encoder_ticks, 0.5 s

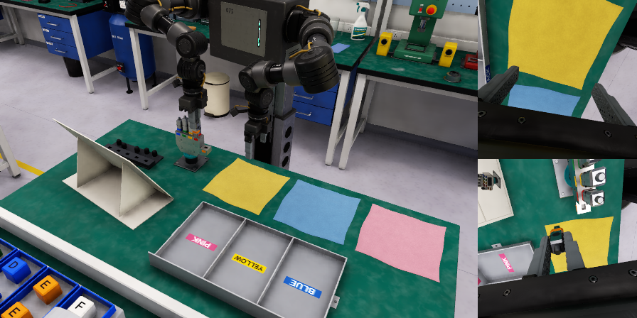R joints 102 -6 -109 97 -69 10 92, 448 32 247, 0 0 -100, -98 -18 0, 20. L joints 93 34 -117 137 -70 -16 109, 351 237 182, 0 -1 -100, -98 -18 0, 110. Torso joints 888. Base. Camera 1250 853 924, -64 -49 -59, -62 79 1
3207,1980,808,3146,1266,2157,3094,20,3110,2440,719,3606,1250,1866,3290,110,888,0,0,2048

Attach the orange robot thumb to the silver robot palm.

3154,1980,811,3285,1260,2057,3223,0,3110,2443,719,3604,1251,1867,3285,110,888,0,0,2048
